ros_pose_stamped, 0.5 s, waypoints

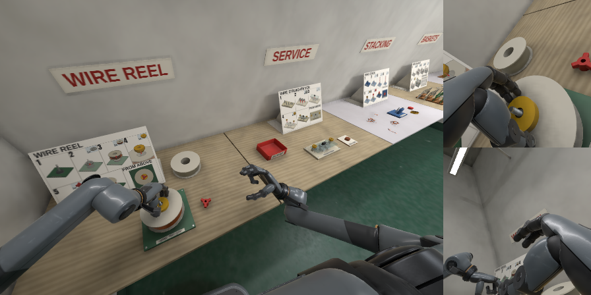R 397 -199 200, -1 100 1, 71 0 70, 72, tips 17 2 124, 28 91 125, 6 91 124, -13 40 66. L 469 126 110, 0 1 -100, -94 34 1, 65, tips 16 -4 123, 27 -86 125, 6 -85 125, -13 -42 58. Base. Camera 130 -24 657, 71 -21 -67, -28 -96 0
right_pose: {position: {x: 0.3974, y: -0.1995, z: 0.1999}, orientation: {x: -0.268, y: -0.650, z: -0.654, w: 0.278}}
right_gripper: {position: 0.0721}
right_thumb: {thumb_x: 0.0169, thumb_y: 0.0022, thumb_z: 0.1237}
right_index: {index_x: 0.0276, index_y: 0.0907, index_z: 0.1247}
right_middle: {middle_x: 0.0056, middle_y: 0.0909, middle_z: 0.1245}
right_ring: {ring_x: -0.0131, ring_y: 0.0401, ring_z: 0.0664}
left_pose: {position: {x: 0.4695, y: 0.1257, z: 0.1095}, orientation: {x: -0.573, y: 0.819, z: 0.005, w: 0.002}}
left_gripper: {position: 0.0648}
left_thumb: {thumb_x: 0.0160, thumb_y: -0.0041, thumb_z: 0.1234}
left_index: {index_x: 0.0271, index_y: -0.0859, index_z: 0.1247}
left_middle: {middle_x: 0.0056, middle_y: -0.0850, middle_z: 0.1246}
left_ring: {ring_x: -0.0134, ring_y: -0.0419, ring_z: 0.0584}
base: {forward: 0.0000, left: 0.0000, turn_left: 0.000}

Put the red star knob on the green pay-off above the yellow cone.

right_gripper: {position: 0.0724}
right_thumb: {thumb_x: 0.0170, thumb_y: 0.0015, thumb_z: 0.1236}
right_index: {index_x: 0.0277, index_y: 0.0909, index_z: 0.1246}
right_middle: {middle_x: 0.0056, middle_y: 0.0911, middle_z: 0.1245}
right_ring: {ring_x: -0.0133, ring_y: 0.0401, ring_z: 0.0665}
left_pose: {position: {x: 0.4701, y: 0.1274, z: 0.1304}, orientation: {x: -0.573, y: 0.819, z: 0.005, w: 0.002}}
left_gripper: {position: 0.0685}
left_thumb: {thumb_x: 0.0170, thumb_y: -0.0036, thumb_z: 0.1234}
left_index: {index_x: 0.0276, index_y: -0.0894, index_z: 0.1246}
left_middle: {middle_x: 0.0056, middle_y: -0.0886, middle_z: 0.1245}
left_ring: {ring_x: -0.0133, ring_y: -0.0402, ring_z: 0.0657}
